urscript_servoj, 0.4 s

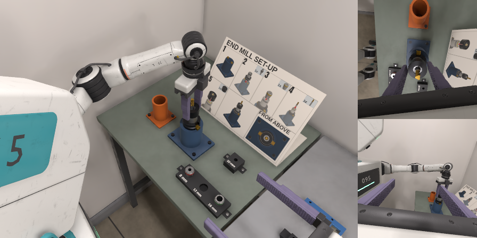R joints 47 39 -7 109 -51 79 -32, 384 -98 417, -10 99 -7, 100 10 -1, 128. L joints 91 36 -73 63 -97 106 136, 580 301 179, 0 0 -100, 94 35 0, 58. Torso joints 386. Camera 169 -229 918, 36 54 -76, 82 -57 -1
servoj([0.8215, 0.6755, -0.1285, 1.9060, -0.8984, 1.3779, -0.5590]) # right
rq_move(0) # right
servoj([1.5828, 0.6358, -1.2757, 1.1019, -1.7005, 1.8429, 2.3738]) # left
rq_move(140) # left
set_torso([0.386])

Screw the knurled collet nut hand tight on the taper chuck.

servoj([1.5818, 0.6364, -1.2734, 1.1050, -1.7018, 1.8437, 2.4342]) # left
rq_move(222) # left
